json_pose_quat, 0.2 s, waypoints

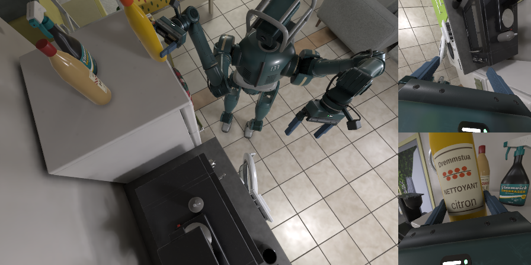R 373 -405 688, 93 -33 18, -36 -92 16, 83. L 503 172 567, 46 -17 -87, 26 -91 32, 110. Camera 785 -69 1215, -27 -16 -95, -29 95 -7
{"right": {"position": [0.373, -0.405, 0.688], "rotation": [0.195, 0.636, -0.056, 0.745], "gripper": 0.083}, "left": {"position": [0.503, 0.172, 0.567], "rotation": [0.129, 0.952, 0.169, 0.220], "gripper": 0.110}}

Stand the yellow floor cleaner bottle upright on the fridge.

{"right": {"position": [0.346, -0.427, 0.686], "rotation": [0.174, 0.572, -0.113, 0.794], "gripper": 0.075}, "left": {"position": [0.503, 0.172, 0.568]}}
